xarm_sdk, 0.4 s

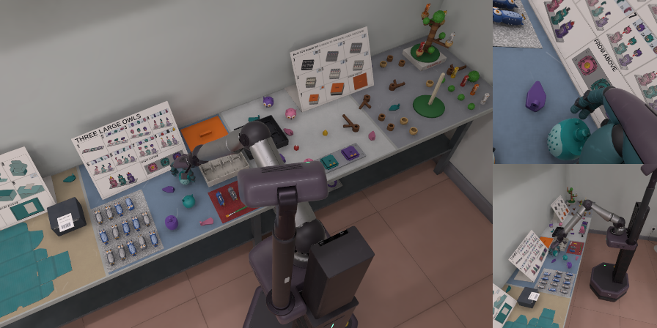R 659 242 41, 0 0 -100, 79 61 0, 74, tips 15 2 124, 24 91 125, 6 91 125, -10 40 66, -22 39 59. Base. Camera -399 366 1526, 54 -22 -81, -43 -90 -5
arm.set_servo_cartesian([659.4, 241.9, 41.3, 179.8, -0.1, 127.6])
arm.set_gripper_position(651)
arm.move_thumb(14.7, 2.4, 124.2)
arm.move_index(24.2, 91.0, 125.4)
arm.move_middle(6.5, 90.9, 125.4)
arm.move_ring(-9.8, 40.4, 65.6)
arm.move_little(-21.5, 39.0, 59.4)
base.move(0.0, 0.0, 0.0)

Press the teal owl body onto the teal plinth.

arm.set_servo_cartesian([659.5, 241.7, 39.5, 179.8, -0.1, 127.6])
arm.set_gripper_position(563)
arm.move_thumb(14.7, 8.4, 124.2)
arm.move_index(23.2, 86.0, 125.4)
arm.move_middle(6.5, 85.9, 125.4)
arm.move_ring(-9.8, 40.5, 65.4)
arm.move_little(-21.3, 39.0, 59.5)
